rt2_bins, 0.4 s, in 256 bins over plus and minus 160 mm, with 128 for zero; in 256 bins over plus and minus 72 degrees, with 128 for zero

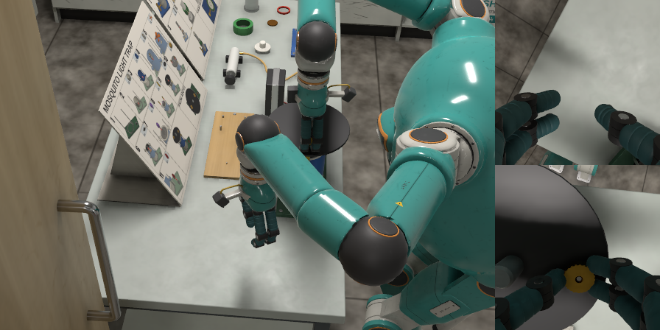R 313 140 213, 0 -1 -100, -38 93 -1, 16, tips 0 -18 145, 12 16 146, -12 16 146. L 352 349 151, 0 0 -100, 68 -74 0, 30, tips 0 24 145, 12 -23 146, -12 -23 146. Base. Camera 102 1163 1140, 23 -68 -69, -95 -32 1

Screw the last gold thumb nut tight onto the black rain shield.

0 127 127 128 128 128 45 252 128 128 128 128 128 128 128 128 128 128 128 128 128 128 128 195 128 128 128 128 128 128 128 128 128 128 128 128
